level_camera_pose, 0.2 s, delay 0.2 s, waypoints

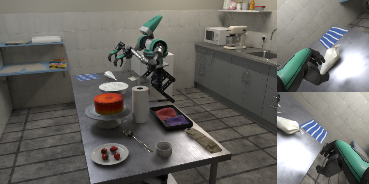R -312 618 2823, -12 99 -6, -87 -14 -47, 37, tips 15 21 124, 21 73 125, 4 74 125, -12 71 122, -27 74 109. L -226 618 2581, -13 99 -3, 97 14 19, 36, tips 15 -22 124, 21 -73 125, 4 -74 125, -12 -72 121, -28 -74 109. Base. Camera 1594, 0 34 94, 100 1 0
R422654956488599494413486453037t500500500i500500500m500500500r500500500l500500500 L443654895487599497597514519036t500500500i500500500m500500500r500500500l500500500 B500500500

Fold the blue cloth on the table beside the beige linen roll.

R411657950490599495416489446029t500502500i500498500m500499500r500499500l500499500 L431656894486599496597514519026t500497500i500503499m500503500r500501500l500501500
